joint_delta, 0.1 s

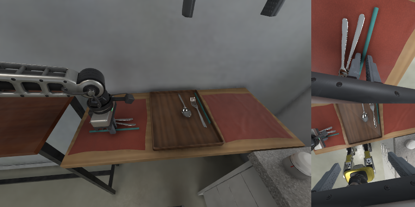R joints 133 34 -82 96 -47 115 -105, 316 -129 380, 0 0 -100, 0 -100 0, 110. L joints 100 39 -111 116 -90 73 -16, 380 134 15, 0 0 -100, -100 1 0, 13. Torso joints 431. Base. Head -5 45. Camera 121 -7 396, 70 -6 -71, -9 -100 0

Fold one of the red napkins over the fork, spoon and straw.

R516507461527508462528492 L509505505504510508497500 B500500500
